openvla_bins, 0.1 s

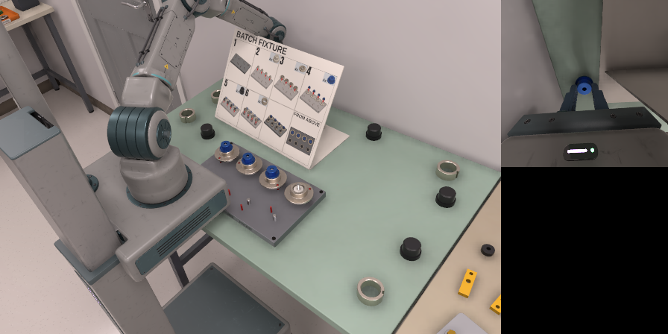R 72 -283 1498, 1 65 76, -69 56 -47, 28. Base. Camera 850, -12 -72 -68

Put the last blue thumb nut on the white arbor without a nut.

127 125 124 128 128 128 0 128 128 128
